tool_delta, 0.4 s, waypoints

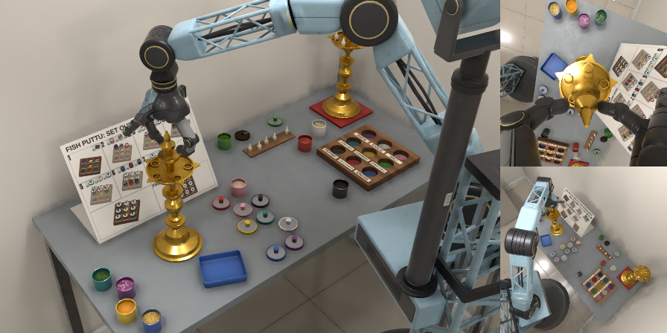R -196 937 1237, 1 100 -1, -80 1 61, 44, tips 0 -35 158, 30 125 157, 0 32 160, -30 123 158. Base. Camera 1284, 0 63 78, 100 0 0

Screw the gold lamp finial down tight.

R501502500501500416501t500500500i500500500m500500500r500501500 B500500500
